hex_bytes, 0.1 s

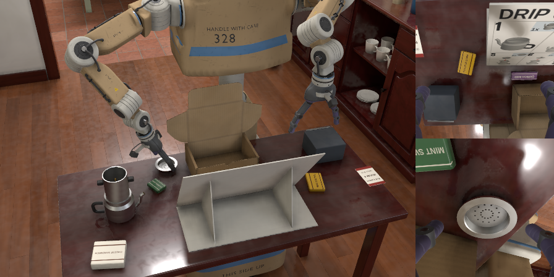R -159 1047 1248, 30 93 23, -62 0 78, 97, tips 0 -57 146, 0 57 147. L 322 792 1108, 0 100 0, -96 0 -28, 126, tips 0 75 146, 0 -74 147. Base. Camera 1091, 0 61 80, 100 0 0

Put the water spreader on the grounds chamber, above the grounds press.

7FB80981B800800800395800800800800800800800800800800800800000800800800800800800800800800
